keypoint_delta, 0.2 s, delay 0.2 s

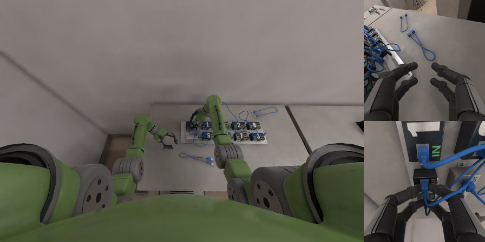R 84 770 427, -39 92 -1, -2 -2 -100, 6, tips 18 -10 145, 18 12 145, -18 3 145, -18 -6 145. L -59 781 267, 69 63 -34, -65 34 -69, 27, tips 19 21 147, 18 -22 146, -18 -22 146, -18 21 147. Base. Head 0 60. Camera 839, 0 87 50, 100 0 0

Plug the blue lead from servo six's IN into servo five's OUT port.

R502499500498499493498499504t500529483i500458471m500461468r500539470 L500500501503499503497502497t500500500i500500500m500501501r500500501 B500500500 E499500
